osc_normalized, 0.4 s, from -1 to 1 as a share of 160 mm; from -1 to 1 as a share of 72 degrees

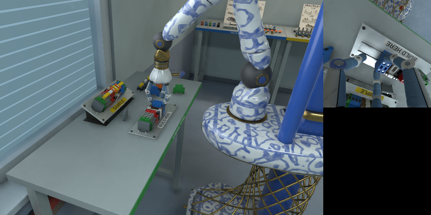R 423 12 61, 2 -3 -100, 12 99 -2, 46, tips 0 -36 147, 24 12 148, -26 13 149. Base. Camera 217 919 551, 18 -85 -49, -97 -23 4

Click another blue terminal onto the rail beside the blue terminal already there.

[0.002, 0.000, -0.030, 0.000, 0.000, 0.000, 0.57, 0.000, 0.000, 0.000, 0.000, 0.000, 0.000, 0.000, 0.000, 0.000, 0.000, 0.000, 0.000]
